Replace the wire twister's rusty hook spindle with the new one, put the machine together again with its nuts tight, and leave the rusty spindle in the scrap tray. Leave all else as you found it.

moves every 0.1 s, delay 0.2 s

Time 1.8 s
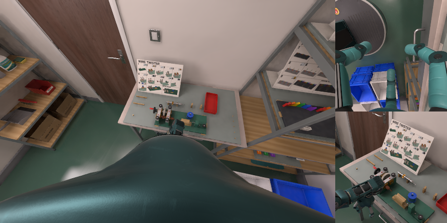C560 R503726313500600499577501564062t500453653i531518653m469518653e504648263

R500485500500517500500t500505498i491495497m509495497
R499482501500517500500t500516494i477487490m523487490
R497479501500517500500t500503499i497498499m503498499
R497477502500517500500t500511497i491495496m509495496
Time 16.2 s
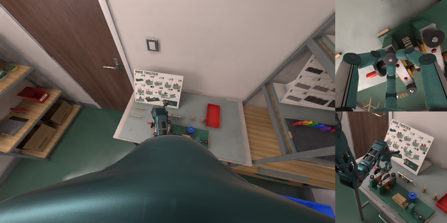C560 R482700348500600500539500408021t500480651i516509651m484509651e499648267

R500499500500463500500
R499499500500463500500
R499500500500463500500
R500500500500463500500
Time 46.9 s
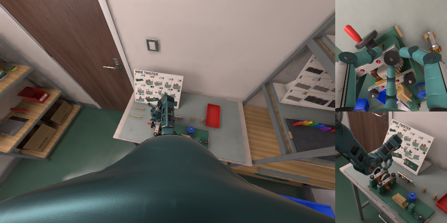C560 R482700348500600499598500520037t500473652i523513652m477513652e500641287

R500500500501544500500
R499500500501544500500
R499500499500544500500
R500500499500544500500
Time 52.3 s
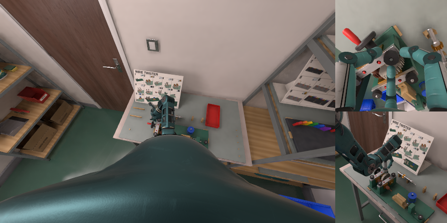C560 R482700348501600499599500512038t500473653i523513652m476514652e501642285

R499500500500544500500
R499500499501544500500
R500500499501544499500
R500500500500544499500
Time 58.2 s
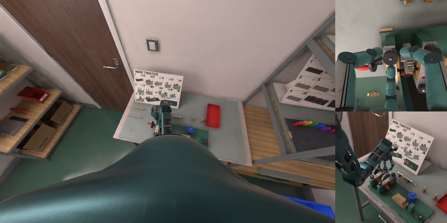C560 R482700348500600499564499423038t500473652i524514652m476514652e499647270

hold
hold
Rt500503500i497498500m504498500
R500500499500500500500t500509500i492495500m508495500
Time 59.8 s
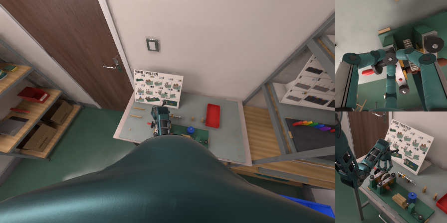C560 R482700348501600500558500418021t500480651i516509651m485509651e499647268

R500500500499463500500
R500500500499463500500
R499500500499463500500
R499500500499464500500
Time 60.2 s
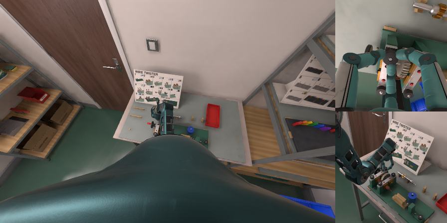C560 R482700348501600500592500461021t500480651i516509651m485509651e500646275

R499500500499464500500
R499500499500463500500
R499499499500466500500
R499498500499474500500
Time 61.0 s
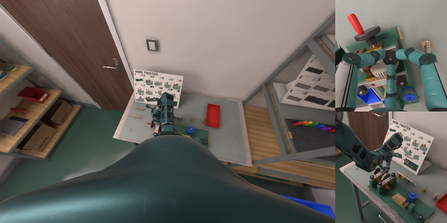C560 R482700348499600500586501552021t500480651i516509651m485509651e500639291

hold
Rt500522488i475485483m525485482
Rt500504498i495497498m505497498
Rt500499500i501500500m499500500
R499498499t500499500
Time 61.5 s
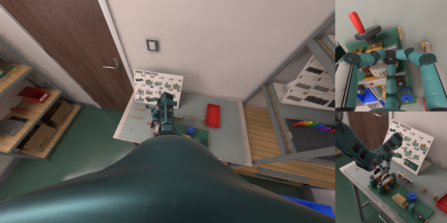C560 R482700348500600500585500553021t500480651i516509651m485509651e500638292

Rt500499499i501500499m499500499
Rt500498499i501501499m499500499
Rt500497500i502501499m499501499
Rm499501499
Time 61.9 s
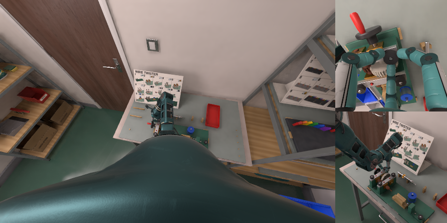C560 R482699348500600500585500553027t500478652i519511652m482511652e500638292

R500501500500503500500t500499500
R500501500500509500500
R500501500500518500500
R500501500500531500500
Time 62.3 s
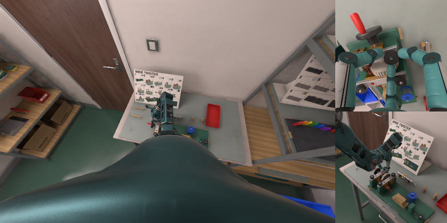C560 R482699348500600500585500552031t500475651i520512651m480511651e500638292

R500501500500541500500
R500500499500544500500m500500501
R500500499501544500500t500499501i502501501m498501501
R500500499501544499500t500498501m497502501
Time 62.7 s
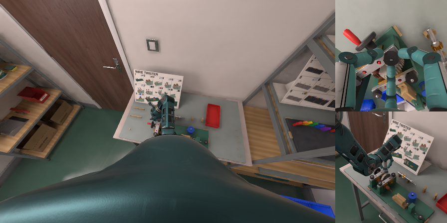C560 R481700348500600499599500512031t500475651i521512651m480512651e501642285

R500500499500544499500i502501501
R499500500500544500500i502501501m498501501
R499500500501544500500
R500500499501544500500
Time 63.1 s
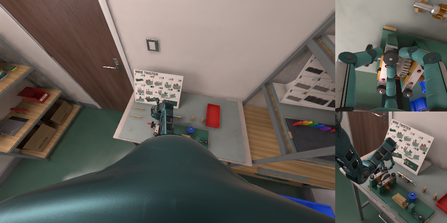C560 R482700348501600499585499448035t500474652i522513652m478513652e500646274

R500500499501537500500
R499500500501520500500
hold
R500500500
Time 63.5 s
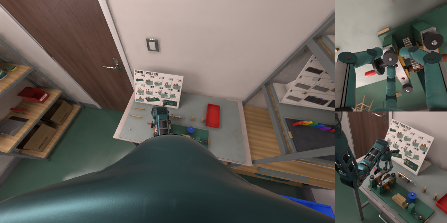C560 R482700348500600500539500408037t500473652i523513652m477513652e499648267

Rt500503500i497498500m504498500
Rt500509500i492495500
Rt500506500i496498500m504497500
Rt500504500i496498500m504497500
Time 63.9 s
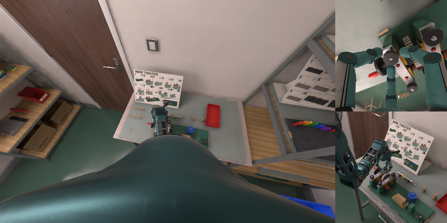C560 R482700348500600500534500406036t500474652i523513652m477513653e499648267

Rt500498500i499500500m504497500
Rt500504499i494497498m505497498
Rt500519491i478487487m521488487
Rt500528484i468481476m531482476
R500500500500495500500t500526485i469482477m529483478
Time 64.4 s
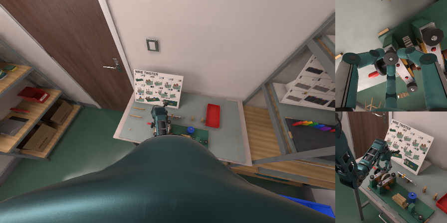C560 R482699348500600500535500406026t500478653i518511653m482510653e499648267

R500499500500480500500
R501499499499468500500m528484480
R501499499499464500500t500525486i468481476m529483479
R501499500500463500500t500528483i465479472m532481475
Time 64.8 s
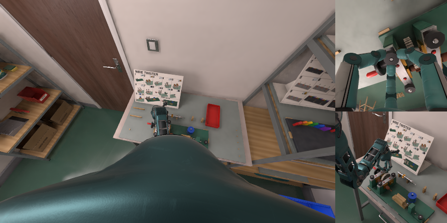C560 R482700348500600500546500411022t500481651i517510652m484509651e499648267

R501499500500463501500t500531480i462477467m536479470
R501499500500463501500t500534478i459476463m538478466
R501499500499463500500t500533478
R501499500499463500500
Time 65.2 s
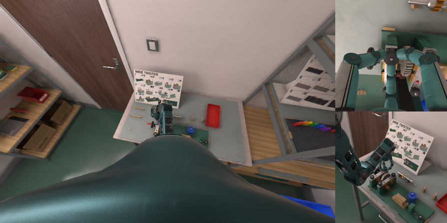C560 R482700348500600500586500448021t500481651i517510652m484509651e500646273

R500499500499463500500
R500499500500464500500
R500499500500464500500
R500499500499466500500
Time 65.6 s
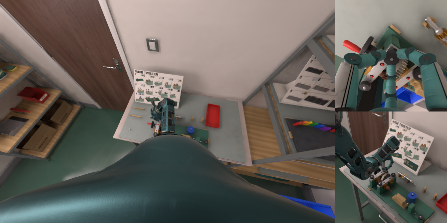C560 R482700348501600500600499501021t500482651i517510652m484509651e501643282

R500498501499474500500
R500497500499484500500
R500497500500493500500
R500497500500498500500
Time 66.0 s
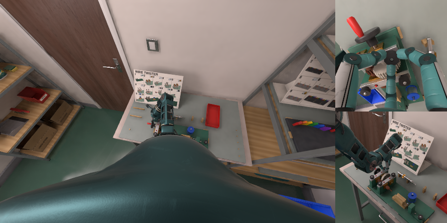C560 R482700348500600500588500547021t500482651i517510652m484509651e500639290

Ri459476462m538479467
hold
Rt500521489i472483481m525486483
Rt500504499i494497498m505497498
Rt500499500i501500500m499500500
Rt500499500
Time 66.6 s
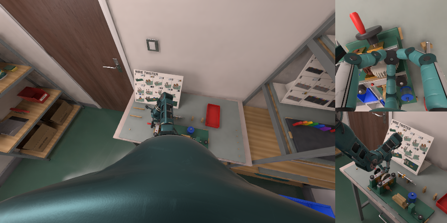C560 R482700348500600500585500553021t500482651i517510652m484509651e500639291

Rt500499499i501501499m499500499
Rt500498499i501501499m499501499
Rt500497499i503502499m498501499
R500500500m498501500
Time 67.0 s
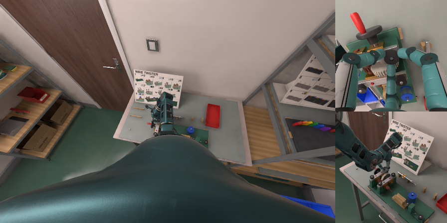C560 R482699348500600500585500553027t500479652i520511652m482511652e500639292

Rt500499500i502501500
Rt500499501i502501501m498501501
R500500500500507500500t500498501m497502501
R500500500500524500500t500497501
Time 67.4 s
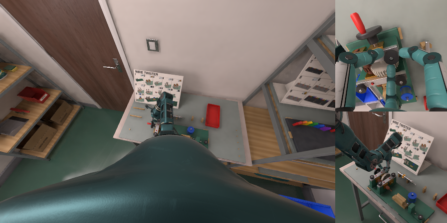C560 R482699348500600500585500553032t500476651i522513652m480512651e500638292

R500500499500539500500
R500500499500544500500
R500500499501545500500
R500500499501545500500
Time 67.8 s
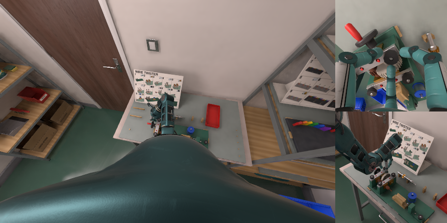C560 R482699348501600499597499523036t500473652i523513652m477513652e500641286

R500500499500545500500
R500500500500545500500
R499500500501545500500
R499500499501545500500
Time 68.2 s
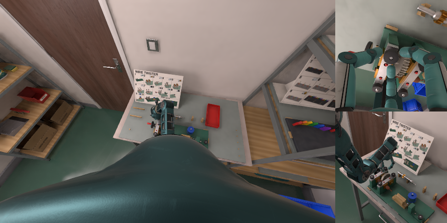C560 R482699348500600499590499457037t500473652i523513652m477513652e500646275

R500500499501539500500
R500502500500527500500
R499502501500515500500
hold
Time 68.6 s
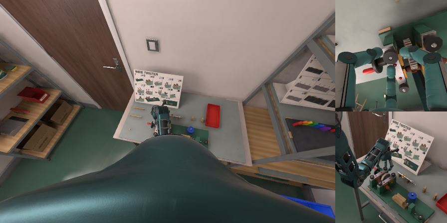C560 R482699348500600500546500411037t500473652i523513652m477513652e499648268

R500501500
hold
Rt500504500i496498500m503498500
Rt500509500m508495500
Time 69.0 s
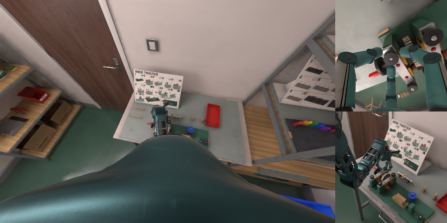C560 R482699349500600500534500406037t500473652i523513652m477513652e499648267

Rt500504500i496497500m504498500
Rt500499500i496497500m504498500
Ri496497500m501500500
Rt500504499i495497498m505497498
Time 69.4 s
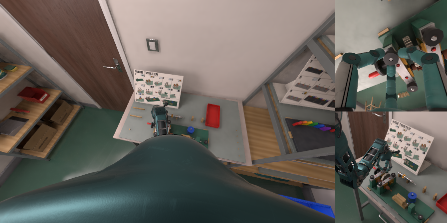C560 R482699349500600500534500406027t500478653i520512653m482511652e499648267

Rt500519492i479488487m521488487
Rt500528485i468482476m532482476
R500499500500497500500m531482477
R500497500500490500500t500525486i470483478m530483478
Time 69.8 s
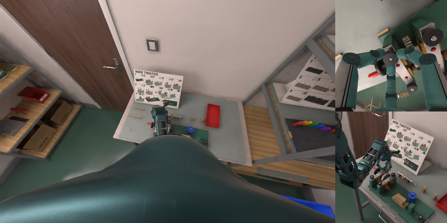C560 R482700349500600500534500406023t500479652i517510652m483510652e499648267

R500496499500480500500
R500497499500468500500t500528484i467481474m534481474
R500497499500460500500t500531481i463479469m537479469
R500497499500457500500t500534478i460477464m540478464
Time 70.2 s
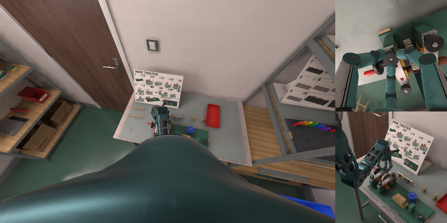C560 R482700348500600500554500416022t500480651i517510652m484509651e499647267

R500497499500456500500
R501497500500456501500t500533478m539478465
R501497500499456501500i460477464m539478465
R500497500500456500500
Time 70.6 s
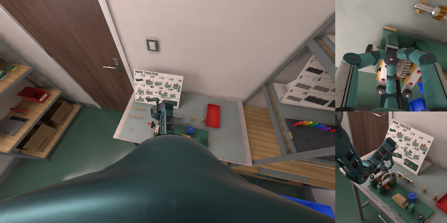C560 R482700348501600500594499465021t500481651i517510651m485509651e500646274

R500497500500456500500
R500497500500456500500
R500497500499463500500
R500497500499480500500
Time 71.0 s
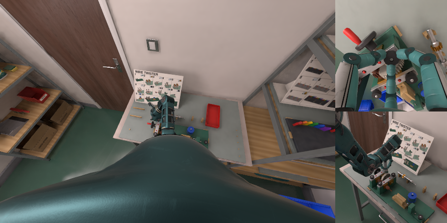C560 R482700348500600500596500530021t500481651i517510651m484509651e500642285

Rm539479465
Ri460478464m539479465
Ri460478464m540479465
Rt500521489i472485482m527486482
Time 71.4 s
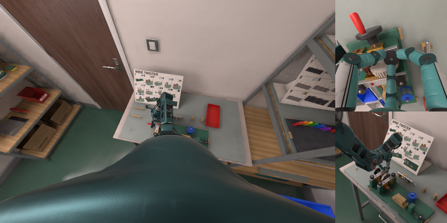C560 R482700348500600500585500553021t500481651i517510651m484509651e500638291

Rt500504499i495497498m505497498
Rt500499500i501500500m499500500
Rt500499500
Rt500499499i501501499m499500499
Rt500498499i501501499m499500499
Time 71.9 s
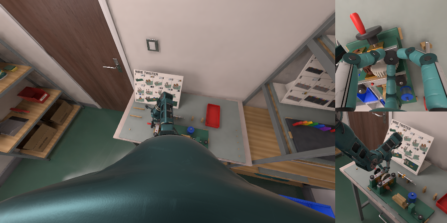C560 R482699348500600500585500553026t500478652i519511652m482510652e500638292

Rt500497499i502501499m498501499
Ri502501500
Rt500499500m498501500
Rt500499501i502501501m497502501
R500500500500507500500t500499501i502501501
R500500500500524500500t500498501
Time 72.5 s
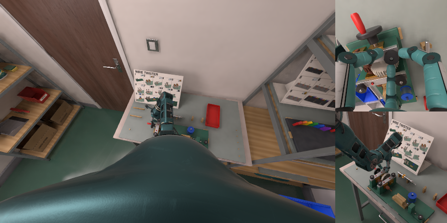C560 R482699348500600500585500553032t500475651i521512652m480512651e500638292

R500500500500539500500m498501501
R500500499501544500500i501501500
R500500499501545500500
R501500499500545500500
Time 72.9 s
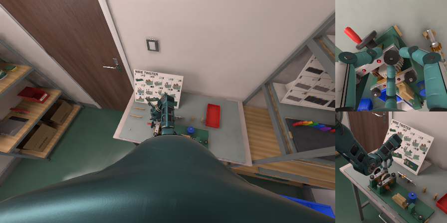C560 R481699348500600499599500515036t500473652i523513652m477513652e500641287

R500500499500545500500
R499500500501545500500
R499500500501545500500
R500500499501545500500
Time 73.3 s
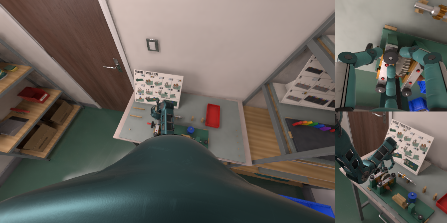C560 R482699348500600499587499450037t500473652i524514652m477514653e500646276

R500500499500540500500
R499501500500527500500
R499502500500514499500
R500502500500506499500
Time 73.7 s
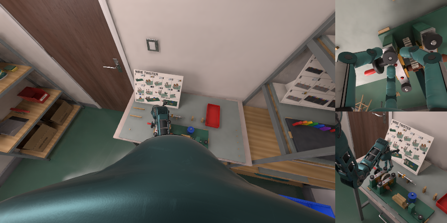C560 R482699349500600499542500409037t500473652i524514652m477514653e499648268

hold
hold
Rt500503500i496498500m504498500
Rt500509500i491495500m505497500
Rt500507500i496498500
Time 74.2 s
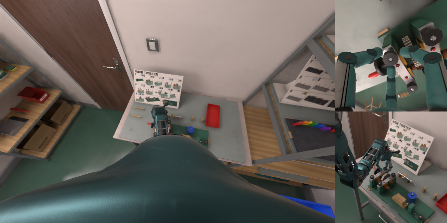C560 R482699348501600500534499406037t500473652i524514652m477514653e499648267

Rt500501500i495497500m505497500
Rt500504499i495497498m505497498
Rt500518491i477487486m521488487
Rt500531482i464479472m534480473
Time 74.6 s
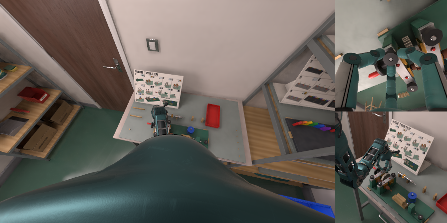C560 R482699348501600500534499406026t500478653i519511653m482510653e499648267

Rt500528484i467481475m531482477
R499498499500497500500t500526486i469482478m529483479
R499497499500490500500
R499497499500480501500t500529483i466480473m533481475
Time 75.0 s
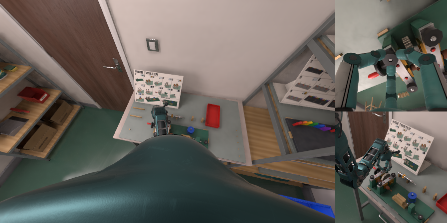C560 R482700348501600500534499406022t500480652i516509652m484509651e498648267

R499497499500468501500t500532480i463478468m536479470
R499497499500459500500t500535476i460477463m538478465
R499497499500455500500t500535477
R499497499500455501500
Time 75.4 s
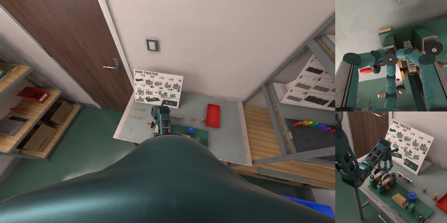C560 R482700348501600500565499424021t500480652i516509652m484509651e499647268

R499497499499456501500t500534477
R500497499499456501500
R500497498500456501500
R500497498500456500500
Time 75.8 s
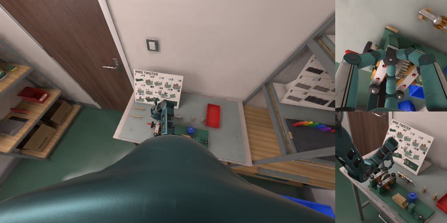C560 R482700348501600500598499480021t500481651i516509652m484509651e500645277

R500497498499456500500
R500497498499463500500
R500497498499479500500
hold
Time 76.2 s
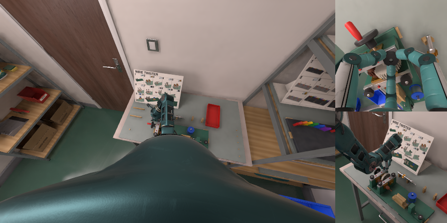C560 R482700348500600500590500543021t500481651i516509651m483510651e500640288

hold
Rt500529483i465479471m535480472
Rt500513494i483490491m517490491
Rt500499500i499500500m500500501
Rt500499500i501500500m499500500
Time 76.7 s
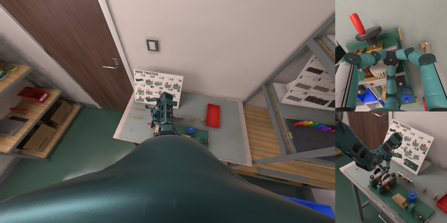C560 R482699348500600500584500554021t500481651i516509652m483510651e500638291

Rt500499499i501500499m499501499
Rt500499499i500500499m499501499
Rt500497500i501501499m497502500
Rt500497500m497501500
